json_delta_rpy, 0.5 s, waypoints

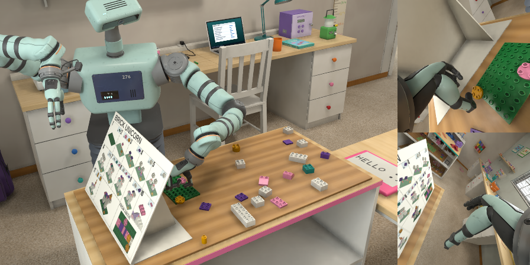R 516 -153 332, 3 0 -100, 100 0 3, 81, tips 13 -10 103, 18 89 104, 3 89 105. L 557 175 61, 0 -2 -100, -15 99 -2, 23, tips 14 -15 90, 14 -64 91, 6 -36 62. Base. Camera 1622 111 797, -89 12 -45, 15 99 -4

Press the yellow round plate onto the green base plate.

{"right": {"position": {"x": 0.1, "y": -0.1, "z": 0.0}, "thumb": {"thumb_x": -0.1, "thumb_y": 0.0, "thumb_z": 0.0}}, "left": {"position": {"x": 0.6, "y": 0.9, "z": -3.7}, "rotation": {"roll": -0.2, "pitch": 0.0, "yaw": -10.9}, "thumb": {"thumb_x": -0.3, "thumb_y": 0.1, "thumb_z": -0.2}, "index": {"index_x": 0.1, "index_y": 0.0, "index_z": -0.1}, "middle": {"middle_x": 0.0, "middle_y": -0.2, "middle_z": -0.2}}, "base": {"forward": 0.1, "left": 0.0, "turn_left": 0.0}}
